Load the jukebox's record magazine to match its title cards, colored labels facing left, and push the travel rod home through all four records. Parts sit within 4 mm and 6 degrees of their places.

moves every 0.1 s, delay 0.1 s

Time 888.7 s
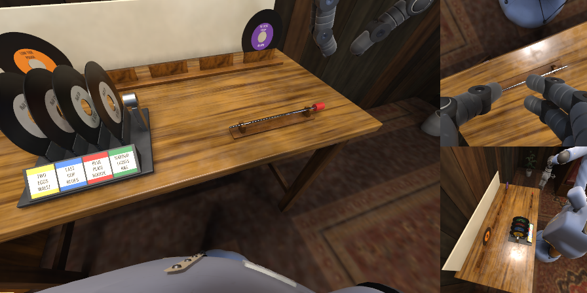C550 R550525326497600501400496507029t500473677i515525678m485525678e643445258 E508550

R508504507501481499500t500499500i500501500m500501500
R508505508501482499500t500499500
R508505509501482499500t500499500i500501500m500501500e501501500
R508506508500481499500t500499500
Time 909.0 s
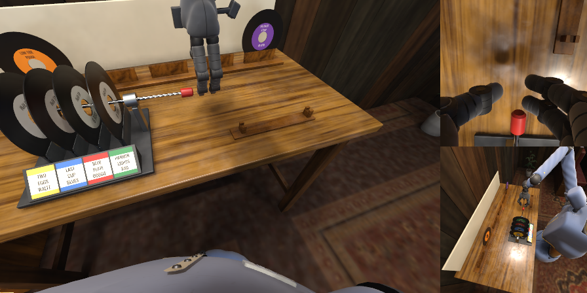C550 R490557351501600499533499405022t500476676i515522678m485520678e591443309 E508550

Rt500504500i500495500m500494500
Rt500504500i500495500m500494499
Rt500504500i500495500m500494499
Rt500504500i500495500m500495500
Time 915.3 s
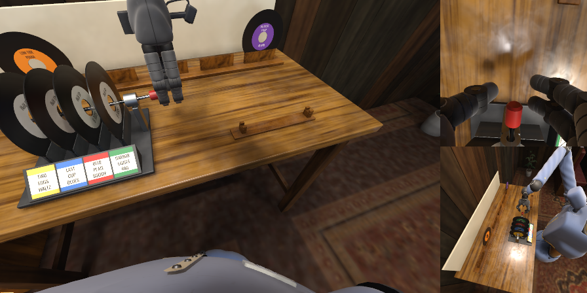C550 R468557341500600500533500406039t500469677i515530678m485530678e574442313 E508550

R486498494
R489498495500500499500m500499500
R492499496
R494500497
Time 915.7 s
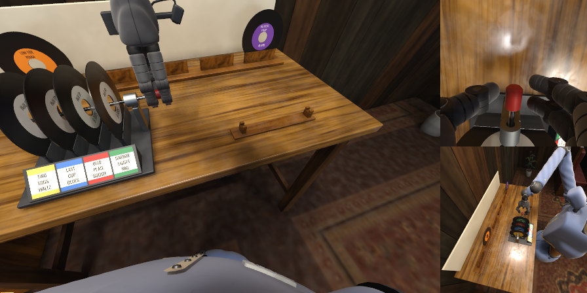C550 R463557339501600499533499406036t500470677i515529678m485529678e569442313 E508550

hold
R498499500
hold
hold
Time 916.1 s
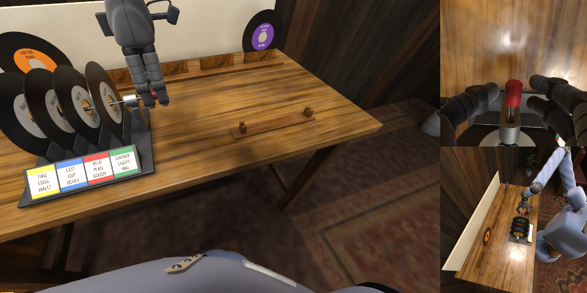C550 R462557339501600499533499406036t500470677i515529678m485529678e568442313 E508550

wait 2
Rt500505500i500495500m500496501
hold
Rt500505500i500495500m500495500
Rt500505500i500495500m500494500
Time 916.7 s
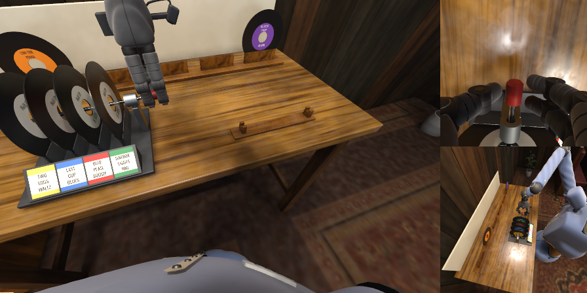C550 R462557339501600499533499406029t500474677i515525678m485525679e568442313 E508550

Rt500505500i500495500m500494500
Rt500505500i500495500m500494500
Rt500505500i500495500m500494500
Rt500502499i500498499m500498499
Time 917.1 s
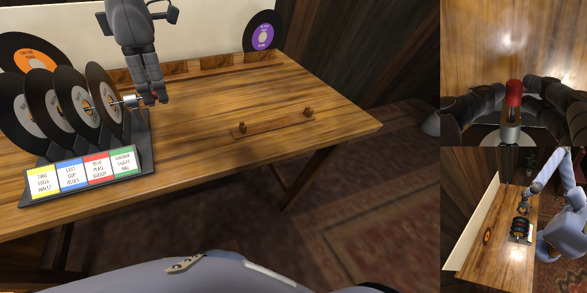C550 R462557339501600499533499406019t500479677i515520679m485520679e568442313 E508550

Rt500506497i500495498m500495498
Rt500511495i500492496m500492496
Rt500512495i500491497m500491496
Rm500491497
hold
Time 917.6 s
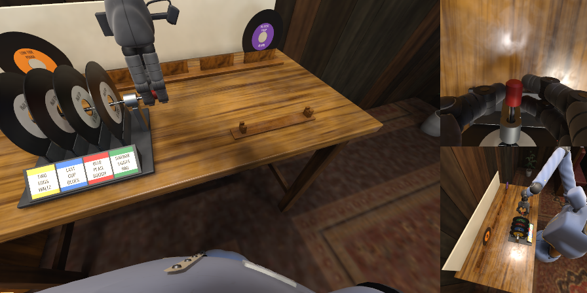C550 R462557339501600499533499406016t500480676i515519678m485519678e568442313 E508550

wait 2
R500499499500500501500
R500500500
R501500500500500502500
R501500500
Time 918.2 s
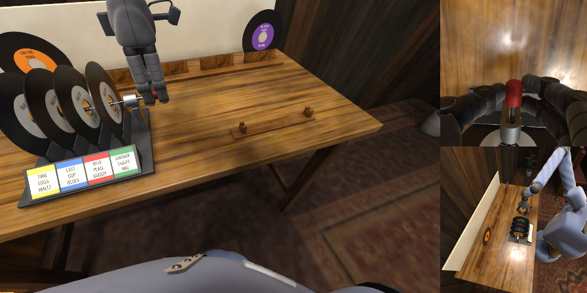C550 R463557339499600499533500406016t500480676i515519678m485519678e571443314 E508550

R501501501499500501500
R500501500499500501500
hold
hold
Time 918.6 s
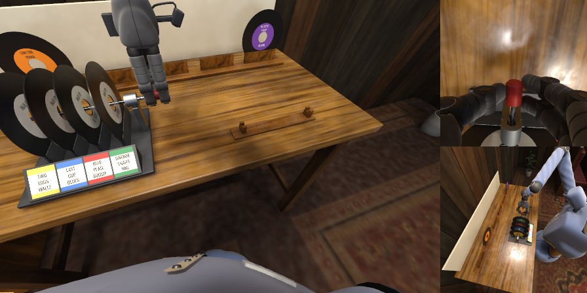C550 R463558339497600498533499406016t500480676i515519678m485519678e573444315 E508550

R499499500
hold
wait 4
R498499499
hold
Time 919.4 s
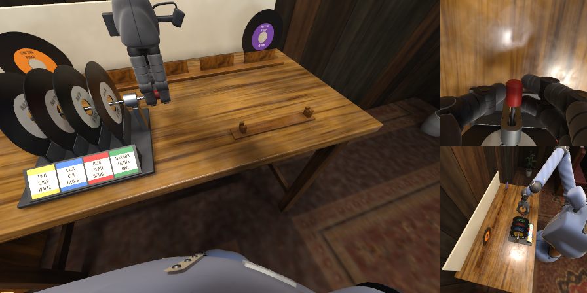C550 R463558339497600498533499406016t500480676i515519678m485519678e572444315 E508550

R497499498
R496499498
R495500498
R496500498
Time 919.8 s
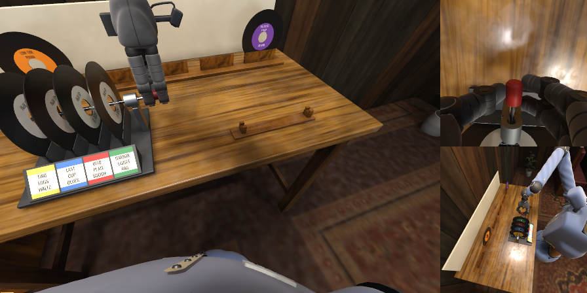C550 R462557339497600498533499406016t500480676i515519678m485519678e572444315 E508550

R496500498
R496499498
R496499498
R497499499e499499498
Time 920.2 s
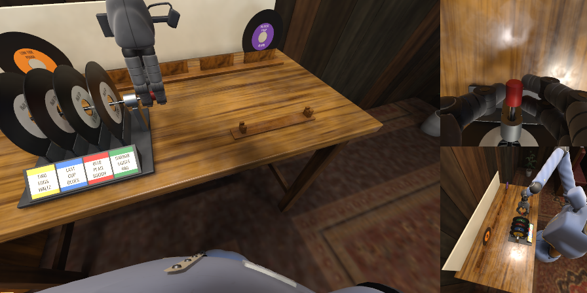C550 R461558338497600498533499406016t500480676i515519678m485519678e570444316 E508550

R498499499
hold
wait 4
R498499499
R497499499
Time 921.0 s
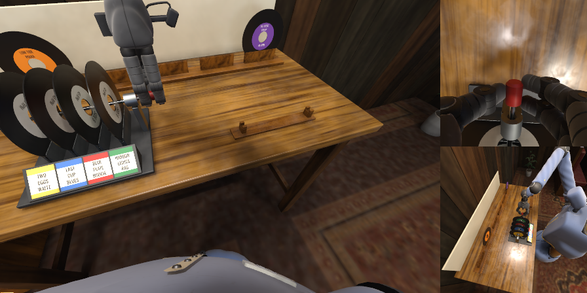C550 R461557338497600498533499406016t500480676i515519678m485519678e570443315 E508550

R497499499
R497499499
R496499498
R496499498
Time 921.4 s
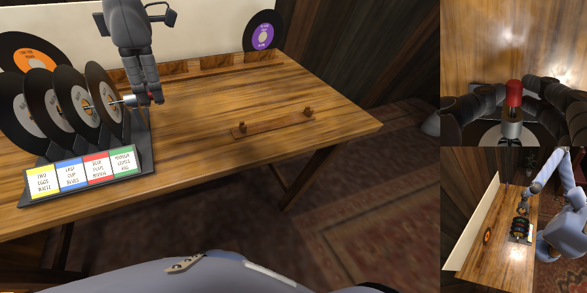C550 R460557338497600498533499406016t500480676i515519678m485519678e569443315 E508550

R496499498
R497499498
R497499499
R497499499
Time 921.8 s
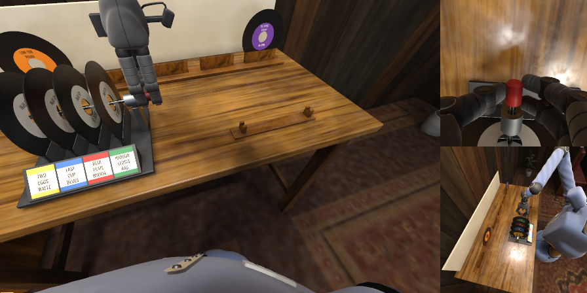C550 R459557338497600498533499406016t500480676i515519678m485519678e568443315 E508550

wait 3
Rt500505498i500496498m500495498
Rt500499500i500499500m500499500
Rt500499500i500502500m500502500
Rt500498500i500503500m500503500
Rt500497500i500504500m500504500
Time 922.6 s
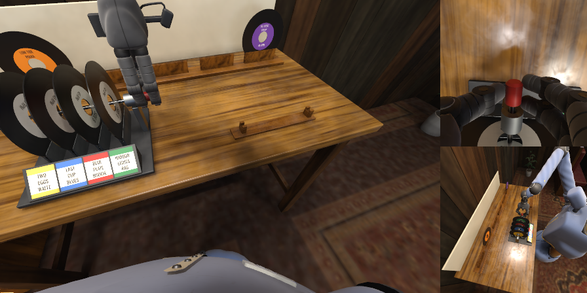C550 R458557338497600498533499406020t500478676i515521678m485520678e568443315 E508550

Rt500492500i500508500m500508500
Rt500492500m500508500
hold
hold
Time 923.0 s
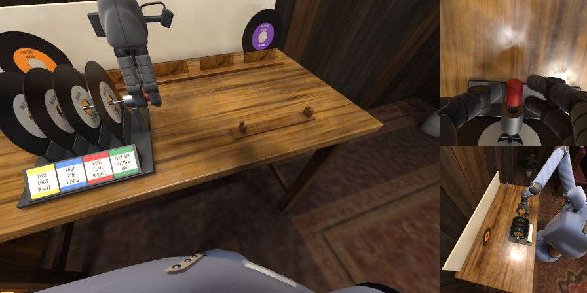C550 R458557338497600498533499406035t500471676i515528678m485528678e568443315 E508550

Ri500501500
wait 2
R500499500
R502499500
R505499501
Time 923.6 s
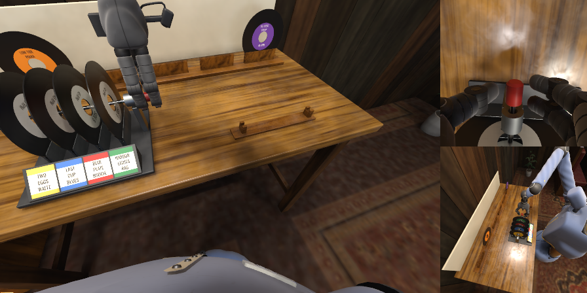C550 R459557338497600498533499406038t500469676i515529678m485530678e568443315 E508550

R508499502
R510499503
R512500503
R512500504
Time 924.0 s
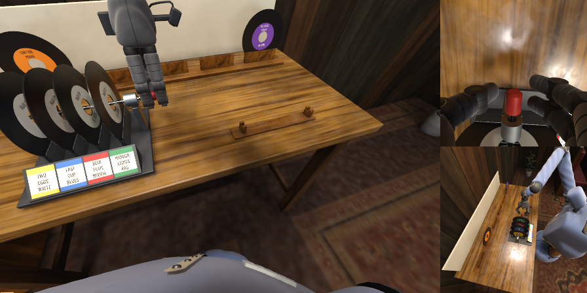C550 R463557339497600498533499406038t500469676i515529678m485530678e573443315 E508550

R512500505501500499500i500499500m500499500
R511499505501500498500
R508499504501500498500
R505499502
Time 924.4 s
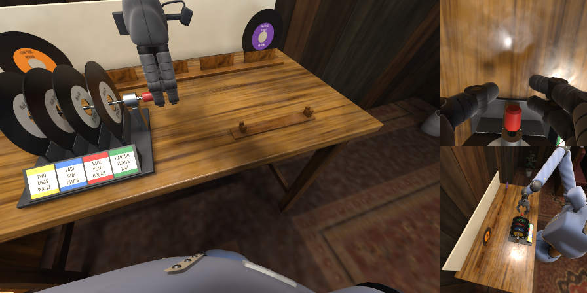C550 R468557342499600499533500406037t500469676i515529678m485529678e575443314 E508550

R503500501501500499500
hold
R499499500
hold
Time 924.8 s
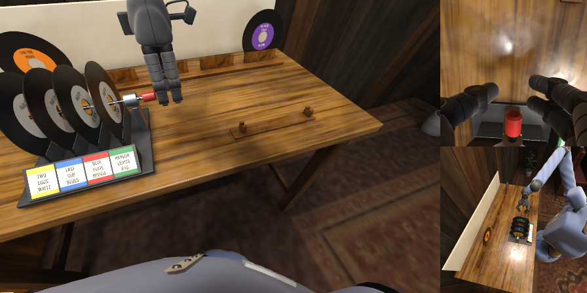C550 R469557342499600500533500406037t500469676i515528678m485529678e575443313 E508550

hold
Rt500503500i500496500m500495500
Rt500504500i500495500
Rt500504500i500495500m500495500
Rt500504500i500495500m500494500
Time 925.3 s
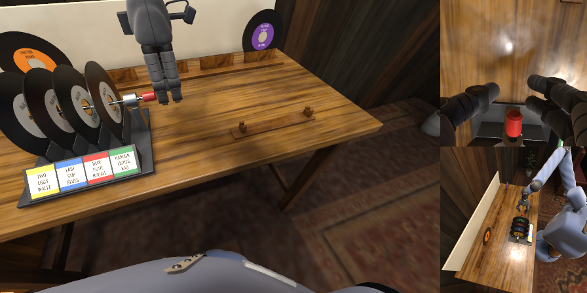C550 R469557342499600500533500406030t500472676i515525678m485525678e575443313 E508550

Rt500504500i500495500m500495500
Rt500504501i500495500m500494500
Rt500504501i500495500m500494500
Rt500505500i500495500m500494500
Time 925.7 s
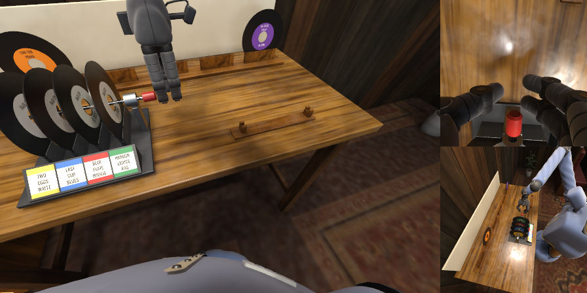C550 R469557342499600500533500406019t500477677i515519678m485519678e575443313 E508550

Rt500506500i500495500m500494500
Rt500506500i500495500m500494500
Rt500505500i500495500m500494500
Rt500506500i500495500m500494500
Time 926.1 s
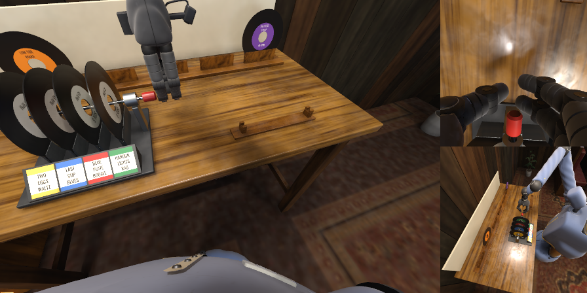C550 R469557342499600500533500406008t500483677i515514678m485513678e575443313 E508550

Rt500506500i500495500
Rt500506500i500495500
Rt500503499i500497499m500497499
Rt500505497i500495498m500495498
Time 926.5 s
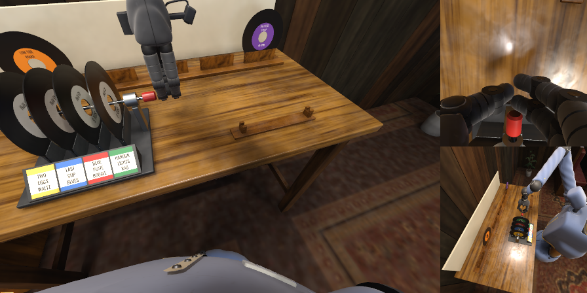C550 R469557342499600500533500406000t500491677i515508678m485507678e575443313 E508550

Rt500506497i500495498
Rt500510495i500492496m500492496
Rt500510496i500492497
Ri500493497
hold
Rt500507497i500495498m500494498
R498499499t500506497m500495498
R497499498
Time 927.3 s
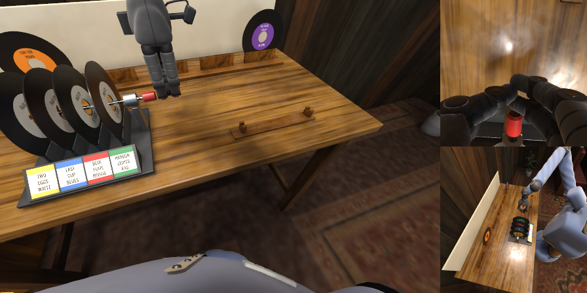C550 R469557342499600500533500406000t500494675i515505677m485505677e575443313 E508550

R496499498i500495498
R495499498
R495499498
R495499497500500499500
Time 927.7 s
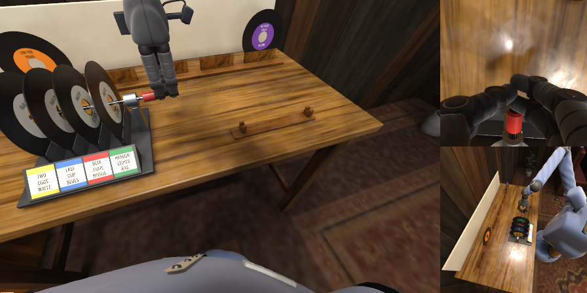C550 R468557342500600500533500406000t500493675i515505677m485505677e574443314 E508550

R495499497e494498499
R494499497
R494499498
R495500498
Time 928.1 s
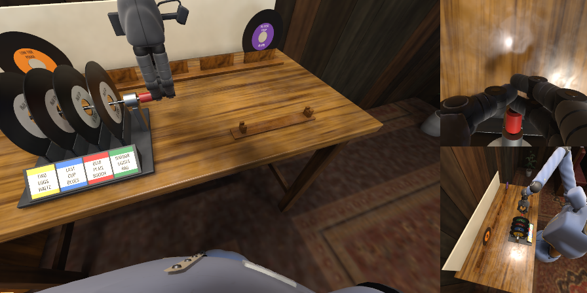C550 R466557341500600500533500406000t500493675i515505677m485505677e571442313 E508550

R496500498
R497499498
R497499498
hold
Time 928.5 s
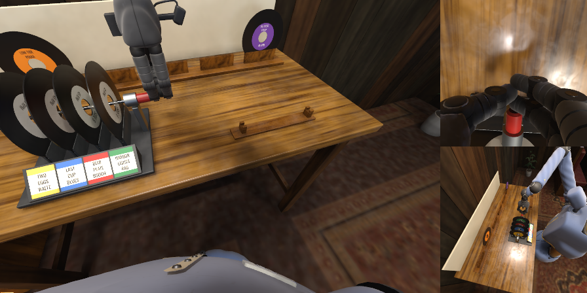C550 R465557341500600500533500406000t500493675i515505677m485505677e571442313 E508550

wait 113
R498499499
hold
R497499499
hold
hold
hold
hold
hold
hold
hold
hold
hold
hold
hold
hold
hold
hold
hold
hold
hold
hold
hold
hold
hold
hold
hold
hold
hold
hold
hold
hold
hold
hold
hold
hold
hold
hold
hold
hold
hold
hold
hold
hold
hold
hold
hold
hold
hold
hold
hold
hold
hold
hold
hold
hold
hold
hold
hold
hold
hold
hold
hold
hold
hold
hold
hold
hold
hold
hold
hold
hold
hold
hold
hold
hold
hold
hold
hold
hold
hold
hold
hold
hold
hold
hold
hold
hold
hold
hold
hold
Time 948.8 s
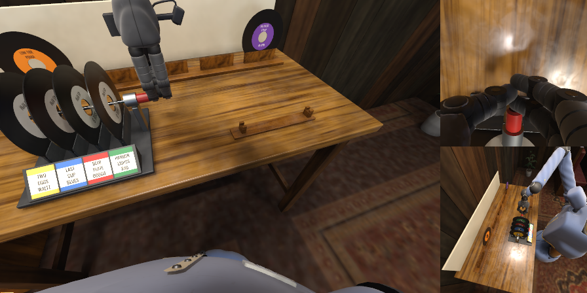C550 R464557340500600500533500406000t500493675i515505677m485505677e570442313 E508550

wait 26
R501499500
R505499501
R511498503
R516496505t500506497
R520491506t500500499i500501499m500501499
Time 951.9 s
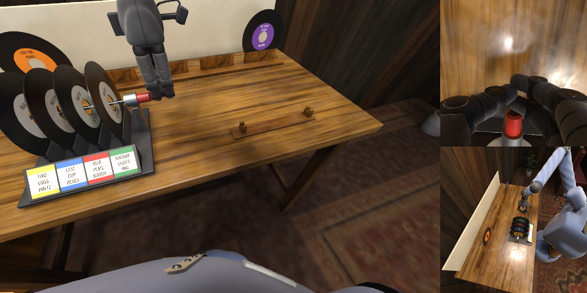C550 R468557342500600500533500406000t500493675i515505677m485505677e575442313 E508550

R521486506500501500500t500498500i500503500m500503500e519495489
R519480506t500487501i500514501m500514501
R517477506500500500500t500493501i500506501m500507501
R514475505t500488501i500512501m500512501
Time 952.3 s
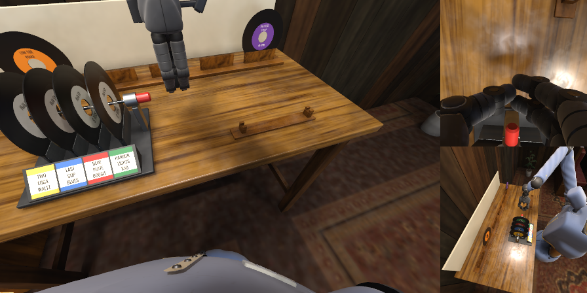C550 R476551344500600500533500405003t500486676i515512677m485512678e582439308 E508550

R513474504t500496500i500504500m500504500
R511473502t500489500i500512500m500511500
R510473501t500497500i500504500m500504500e505489481
R508475501t500490500i500510500m500511500
